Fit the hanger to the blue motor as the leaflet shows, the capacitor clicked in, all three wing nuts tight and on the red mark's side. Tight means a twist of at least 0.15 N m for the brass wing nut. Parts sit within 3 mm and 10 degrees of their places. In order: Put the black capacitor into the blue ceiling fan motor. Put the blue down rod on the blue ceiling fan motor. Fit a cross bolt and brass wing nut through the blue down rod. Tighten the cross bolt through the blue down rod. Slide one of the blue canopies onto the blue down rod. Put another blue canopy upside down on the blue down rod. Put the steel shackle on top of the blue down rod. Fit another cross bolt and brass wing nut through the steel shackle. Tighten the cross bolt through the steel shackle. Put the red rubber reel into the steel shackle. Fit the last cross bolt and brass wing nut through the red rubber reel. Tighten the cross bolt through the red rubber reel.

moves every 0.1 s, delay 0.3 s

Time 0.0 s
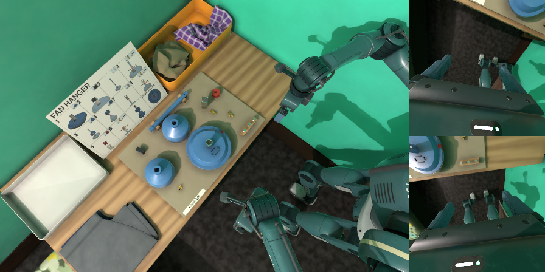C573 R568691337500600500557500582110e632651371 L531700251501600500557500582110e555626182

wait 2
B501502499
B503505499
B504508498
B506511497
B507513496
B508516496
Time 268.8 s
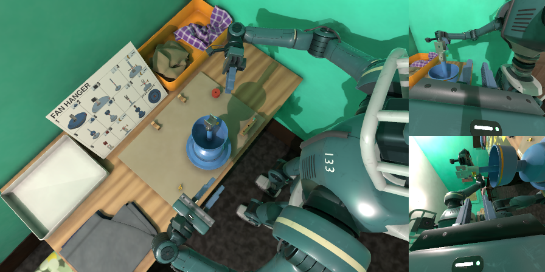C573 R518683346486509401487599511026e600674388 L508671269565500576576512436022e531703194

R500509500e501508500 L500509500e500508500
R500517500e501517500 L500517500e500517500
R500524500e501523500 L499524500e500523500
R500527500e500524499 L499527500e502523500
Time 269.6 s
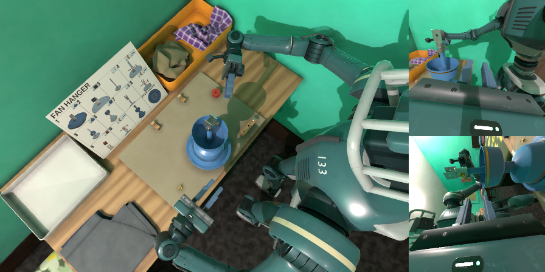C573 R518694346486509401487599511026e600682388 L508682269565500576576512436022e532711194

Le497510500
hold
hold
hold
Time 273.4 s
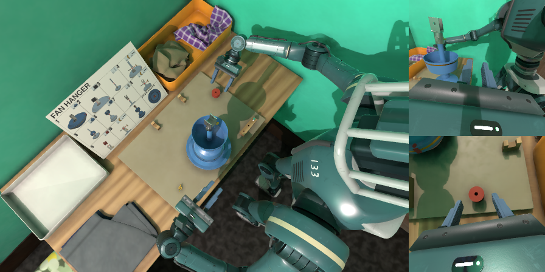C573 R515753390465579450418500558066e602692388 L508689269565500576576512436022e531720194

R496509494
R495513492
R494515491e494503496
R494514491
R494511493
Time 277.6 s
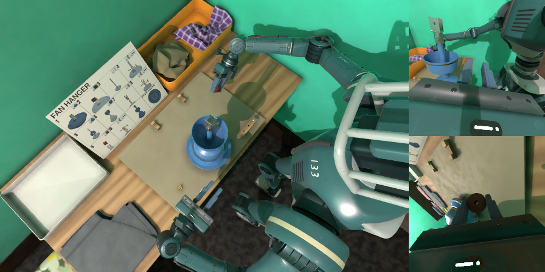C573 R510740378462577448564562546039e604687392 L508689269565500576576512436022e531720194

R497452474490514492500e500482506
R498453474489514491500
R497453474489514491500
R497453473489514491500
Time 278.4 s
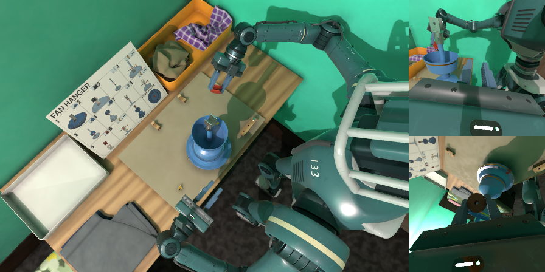C573 R508700356457571444587549496039e604673396 L508689269565500576576512436022e531720194

R496455470489513491500e485477499
R496457468489513491500
R496458467489513491500
R496460464489513491500
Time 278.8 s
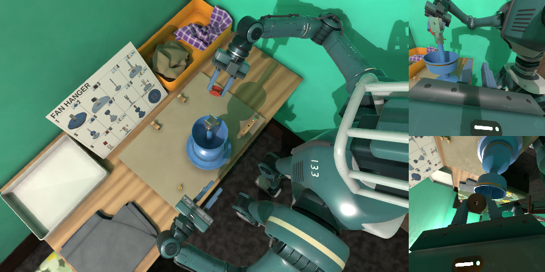C573 R506680344455568442589536472039e599666396 L508689269565500576576512436022e531720194

R496463462489513491500
R496478462489512491500
R496494465490511492500
R497507476493507495500
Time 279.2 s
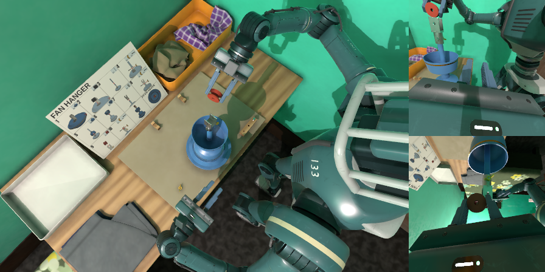C573 R504662330452565441585518451039e591656395 L508689269565500576576512436022e531720194

R498512488496504498500
R500514496498501499500
R500512499
R500507500500500500500
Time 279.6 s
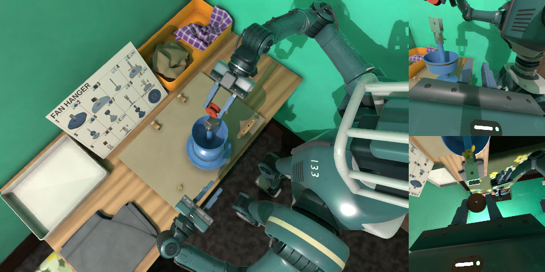C573 R502658316450562440578502438039e584652392 L508689269565500576576512436022e531720194

R500504501
hold
R500500500
hold
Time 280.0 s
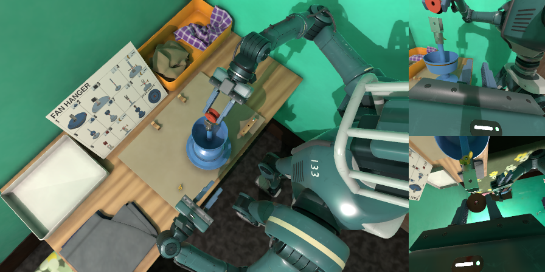C573 R502663315450562439578500437039e585655392 L508689269565500576576512436022e531720194

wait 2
R500500500501500499500
R499501500503501498500
R499501500506502496500e496478497
R498502500508502494500e499458496
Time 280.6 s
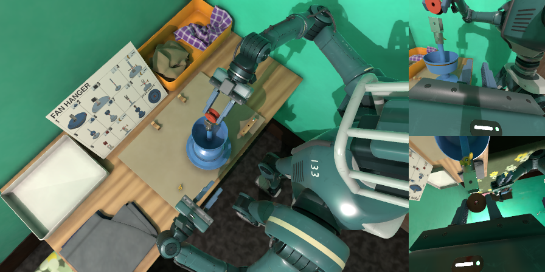C573 R502663315450562439577500437039e585655392 L508689269565500576576512436022e531720194

R498502500510502492500e499444491
R498503501510503492500e498446486
R498502501507503494500
R499503501
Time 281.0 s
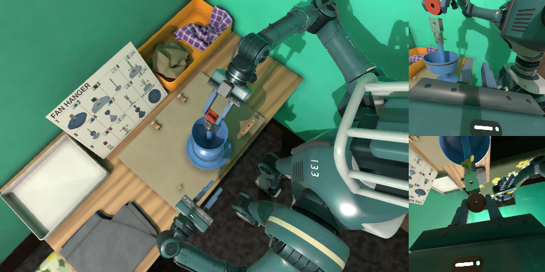C573 R502663315453569445576501435039e584646391 L508689269565500576576512436022e531720194

R499503500e499498499
R499502499e500497499
R499502497e499498499
R498502498e499499499
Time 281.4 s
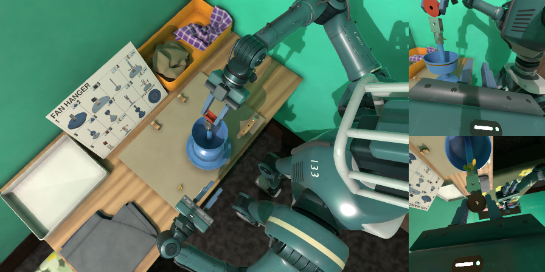C573 R501665315457578453574500433039e583632387 L508689269565500576576512436022e531720194

R499503499498500502500
R500503500496500503500
R501503501494500505500
R501503502492499507500
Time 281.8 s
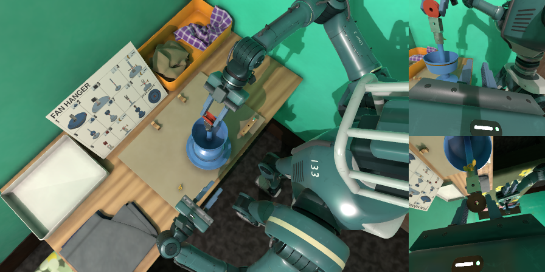C573 R500666314457577453574501433039e582631386 L508689269565500576576512436022e531720194

R501503502491500508500
R501503501491500507500
hold
R500500500498500502500
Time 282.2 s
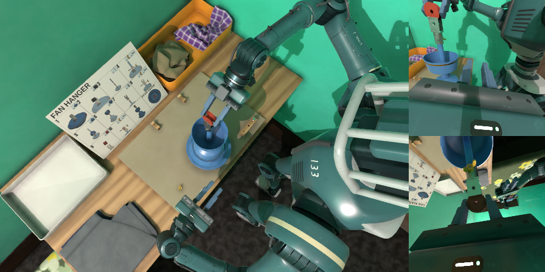C573 R501667315452570447574501433039e585636390 L508689269565500576576512436022e531720194

hold
hold
hold
R500507500
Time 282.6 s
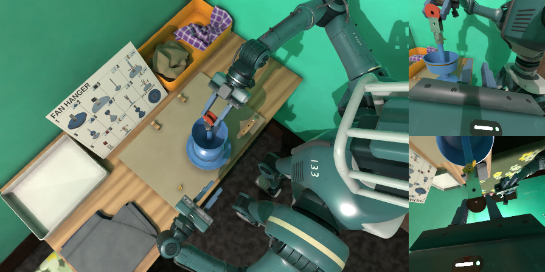C573 R501667315447562442574501433039e589641392 L508689269565500576576512436022e531720194

R500514500
R500516500
R500513500
R500508500
hold
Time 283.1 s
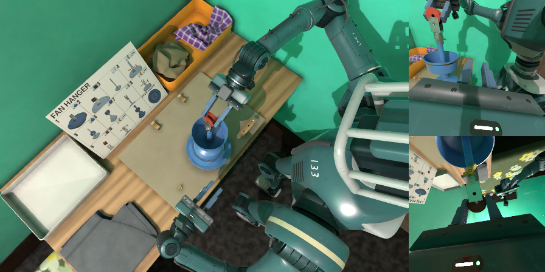C573 R501670315447562442574501433039e589642393 L508689269565500576576512436022e531720194

R500501501
hold
hold
hold
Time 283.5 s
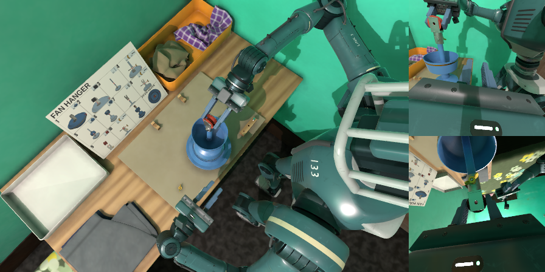C573 R501674315447562442574501433039e589644393 L508689269565500576576512436022e531720194

R500500499500500499514
R500500499500500499509
R500500500500500500500
hold
R502498502500500500507
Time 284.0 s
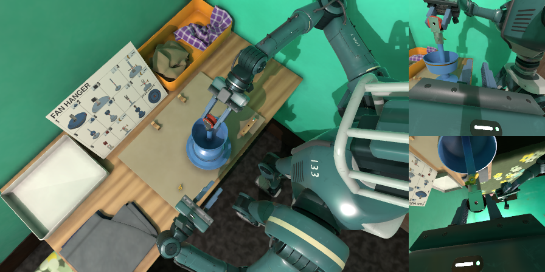C573 R501674315448562442574500433041e589644393 L508689269565500576576512436022e531720194

R504495504
R509489510500500500514
R515483516
R518480519e525493508
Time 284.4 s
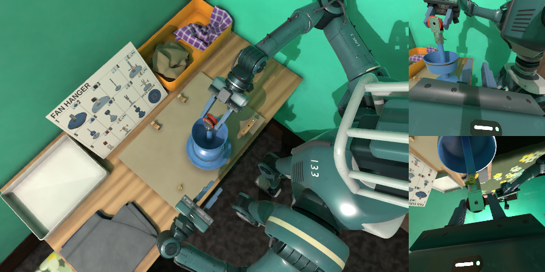C573 R501674315448563442574500433048e589644393 L508689269565500576576512436022e531720194

R516480518
R512485514
R509489510
R505494506
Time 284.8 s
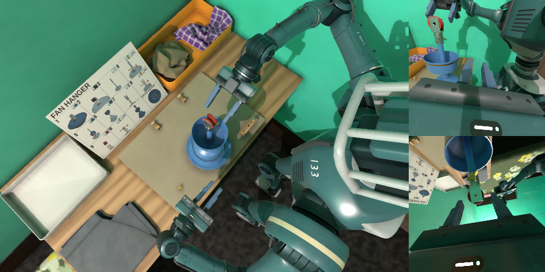C573 R507668321447562442574500433062e596642396 L508689269565500576576512436022e531720194

R502497503
hold
hold
R500500500
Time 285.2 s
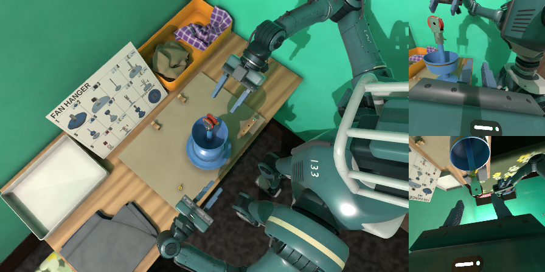C573 R510663326448562442574500433062e602641397 L508689269565500576576512436022e531720194

R500495500e501495500 L500495500e500495500
R500487500e501487500 L500487500e500486500
R500479500e500479500 L500479500e500479500
R501475500e500476500 L500475500e499477500
R500473500e500476500 L500473500e498477500
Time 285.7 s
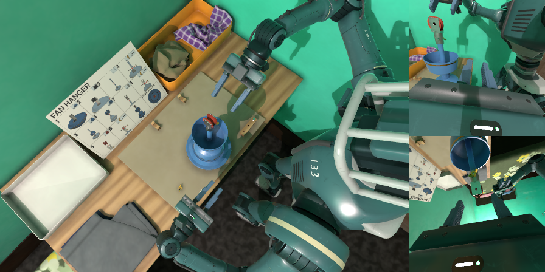C573 R511662326448562442574500433062e602641397 L508688269565500576576512436022e531720194

R500476500e500478500 L500476500e499478499
R500479500e500479500 L500479500e500479500
R500485500e501481501 L500485500e503480500
Le503487500
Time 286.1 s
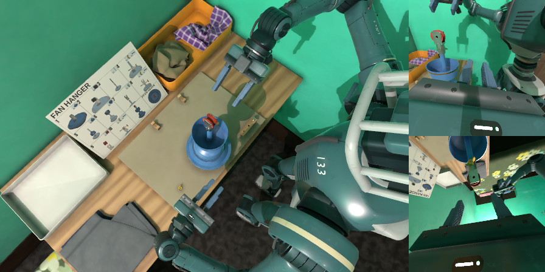C573 R511651326448562442574500433062e602631397 L508678269565500576576512436022e531711194

R500499500 L500499500
hold
hold
hold
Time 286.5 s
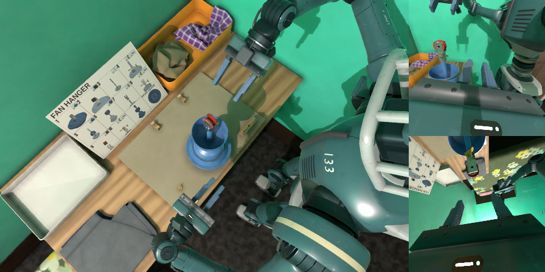C573 R511645326448562442574500433062e602624397 L508672269565500576576512436022e531703194

L502502503498500501500
L504506507496500503500
L507511513492500507500
L510515518488500510500
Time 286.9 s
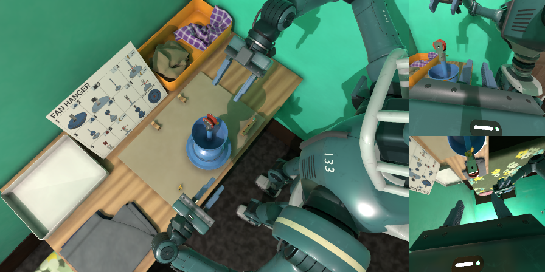C573 R511645326448562442574500433062e602624397 L508672269565500576576512436022e531703194

L512517521485500511500
L512519521485499512500
L512519522485499512500
L512519522484499512500
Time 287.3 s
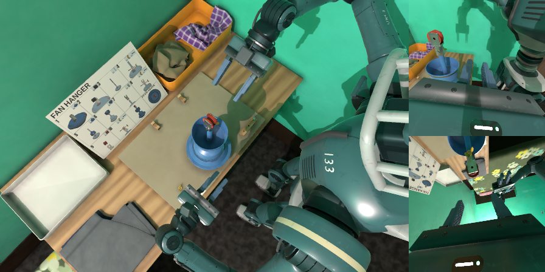C573 R511645326448562442574500433062e602624397 L511677275564517575574511434022e529702193

L512518522484499512500
L512519523485499512500
L513520524485499512500
L513520524484499512504
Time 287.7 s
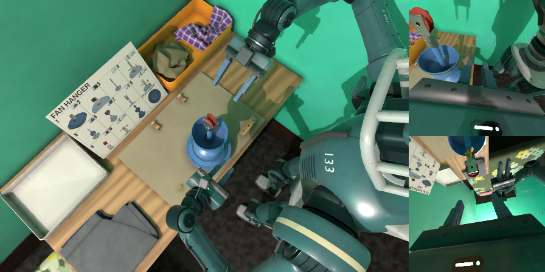C573 R511645326448562442574500433062e602624397 L517685284558544568573509432022e523699194

L514520526484499512500
L515521528485499512497e481503543
L516523530485499512500e487505550
L517525532485498512500e489503553
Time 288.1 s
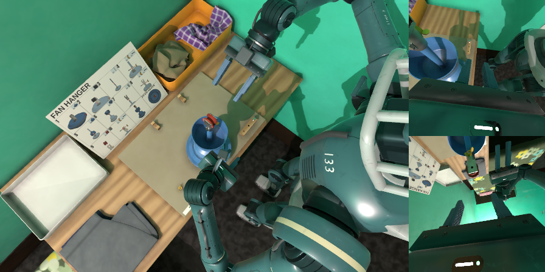C573 R511645326448563442574500433062e602624397 L522693294548567556572506431026e513697201

L519526535485498512500e486495553
L520527536486498512500e489493554
L520528537487499511500e491489554
L520530537488499510504e500492553
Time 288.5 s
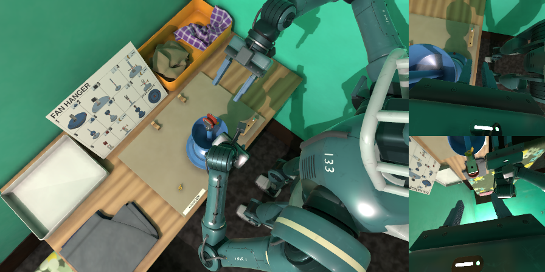C573 R511645326448563442574500433062e602624397 L530703307534585540572503431023e506698221

L520530537489498509500
L521530536490498508500
L520531536491498507497
L519533535492498506500
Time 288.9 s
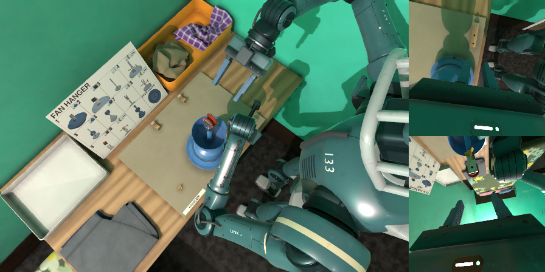C573 R511645326448563442574500433062e602624397 L538715323520595524573502432027e503694243

L519535534492499506500
L518535532493499506500
L515533526494499505500
L512529520495499504500
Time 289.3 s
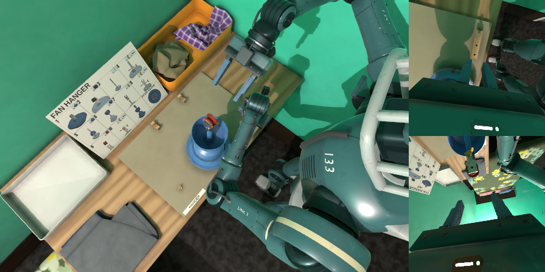C573 R511645326448563442574500433062e602624397 L546729338509599511575501434024e512693263

L508522513497499502500
L505514508498499501500
L502508503
L502503501500500500500
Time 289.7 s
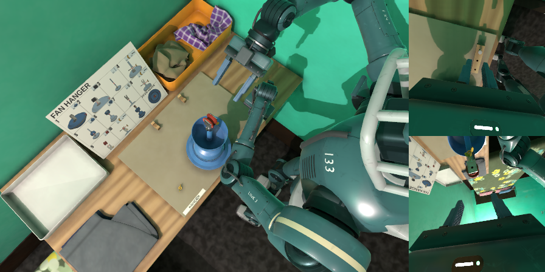C573 R511645326448563442574500433062e602624397 L552741347501600502576500435024e523691276

hold
hold
hold
L500501500
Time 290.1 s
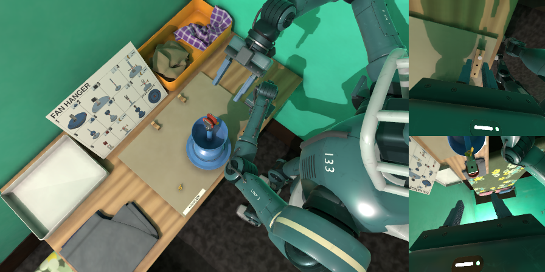C573 R511645326448562442574500433062e602624397 L553745349500600500576500435024e526690279

hold
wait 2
L501503500
L503507500
L504513499
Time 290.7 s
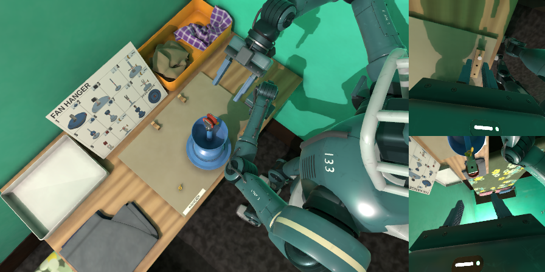C573 R511645326448562442574500433062e602624397 L553745349500600501576500435024e526691279

L505516499
L503517499499500500500
L501514500
L500509500
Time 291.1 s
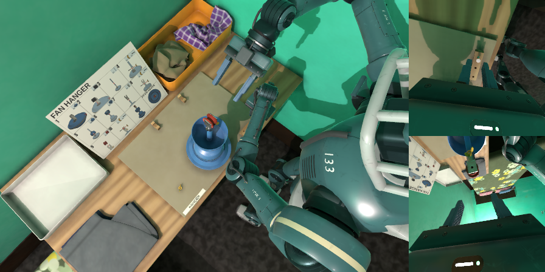C573 R511645326448562442574500433062e602624397 L554748349500600501576500435024e528691279

L500505500
hold
hold
L500500500500500500476
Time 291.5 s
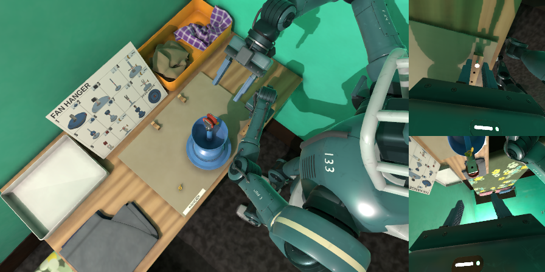C573 R511645326448562442574500433062e602624397 L555754349500600500576500435024e530692279

hold
L500500500
hold
hold
hold
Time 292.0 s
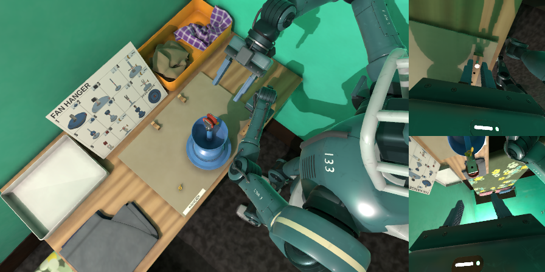C573 R511645326448562442574500433062e602624397 L555754349500600500576500435015e530692279

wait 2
L500496500
L500492500
L500485500
L500478499
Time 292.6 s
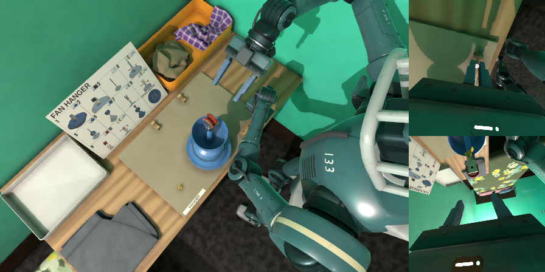C573 R511645326448562442574500433062e602624397 L555754349500600500576500435009e530692279

L499467495
L498459490
L496454485e477491497
L495452481e468481499
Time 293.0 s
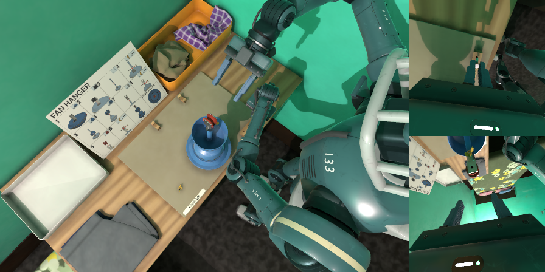C573 R511645326448562442574500433062e602624397 L555746349500600500576500435009e528691279

L494452476e462473499
L494453473e461467498
L494455471499500500500e462464497
L493454470e462459496
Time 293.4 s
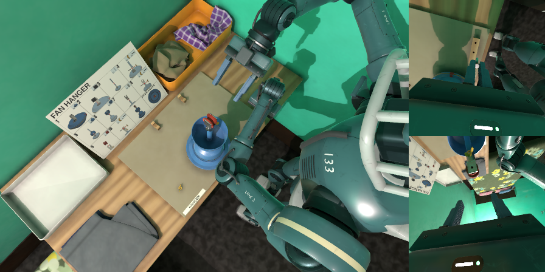C573 R511645326448562442574500433062e602624397 L553727342500600501576500435009e519687278

L492455469e464455494
L492455467e466450491
L493456466e469447488
L493458467e472444485
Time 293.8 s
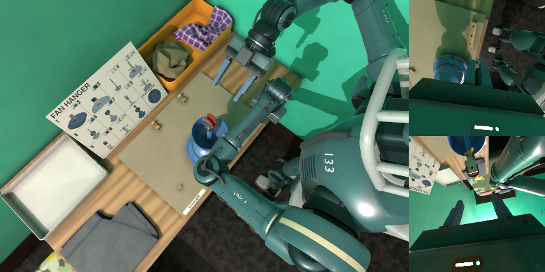C573 R511645326448562442574500433062e602624397 L550708330500600501576501435009e503673276

L493463471e478446484
L495469476e485455485
L497478483e490470488
L498486490
